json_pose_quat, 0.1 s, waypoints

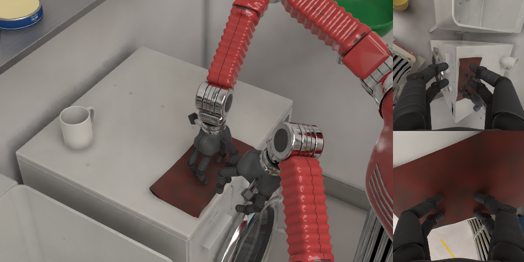R 433 -312 866, -1 0 -100, -90 -43 1, 59, tips 19 -37 147, 18 38 147, -18 38 146, -18 -37 146. L 449 -87 1026, 35 -35 -87, 61 -61 50, 39, tips 18 28 146, 18 -28 147, -18 -28 147, -18 28 147. Camera 745 720 1973, -19 -72 -67, -97 24 1
{"right": {"position": [0.433, -0.312, 0.866], "rotation": [0.001, 0.846, -0.533, -0.003], "gripper": 0.059, "thumb": [0.019, -0.037, 0.147], "index": [0.018, 0.038, 0.147], "middle": [-0.018, 0.038, 0.146], "ring": [-0.018, -0.037, 0.146]}, "left": {"position": [0.449, -0.087, 1.026], "rotation": [0.238, 0.892, 0.370, 0.098], "gripper": 0.039, "thumb": [0.018, 0.028, 0.146], "index": [0.018, -0.028, 0.147], "middle": [-0.018, -0.028, 0.147], "ring": [-0.018, 0.028, 0.147]}}

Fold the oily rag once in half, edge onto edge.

{"right": {"position": [0.443, -0.323, 0.864], "rotation": [0.001, 0.841, -0.541, -0.001], "middle": [-0.018, 0.038, 0.147], "ring": [-0.018, -0.038, 0.146]}, "left": {"position": [0.450, -0.087, 1.026], "rotation": [0.230, 0.894, 0.371, 0.097], "gripper": 0.040, "thumb": [0.018, 0.027, 0.146], "middle": [-0.018, -0.027, 0.147]}}
